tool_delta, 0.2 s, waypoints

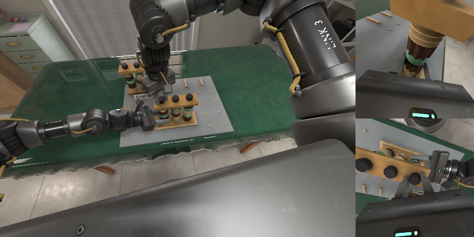R -66 403 348, -1 100 0, -78 0 -63, 31. L -62 529 349, 84 41 37, 40 0 -92, 45. Camera 598, 0 84 54, 100 0 0

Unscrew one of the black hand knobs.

R500499500500500500493 L497500502500499500490
